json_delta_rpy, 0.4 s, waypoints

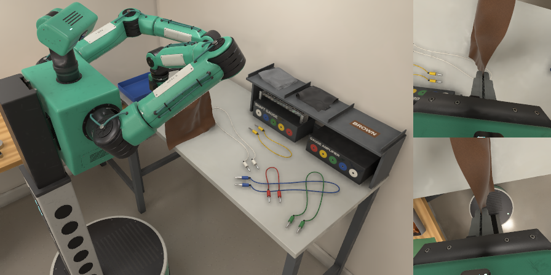R 391 -7 1062, 2 5 -100, -2 -100 -5, 2. L 627 -10 1058, -5 4 -100, 0 100 4, 2. Base. Camera -242 -1069 1891, 49 60 -64, 77 -63 0

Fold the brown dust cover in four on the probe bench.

{"right": {"position": {"x": 0.9, "y": 33.8, "z": -15.5}, "rotation": {"roll": 1.3, "pitch": 0.0, "yaw": 0.1}, "grip": 0.00}, "left": {"position": {"x": 0.3, "y": 33.5, "z": -15.4}, "rotation": {"roll": 1.3, "pitch": 0.0, "yaw": 0.1}, "grip": 0.00}, "base": {"forward": 0.0, "left": 0.1, "turn_left": 0.0}}
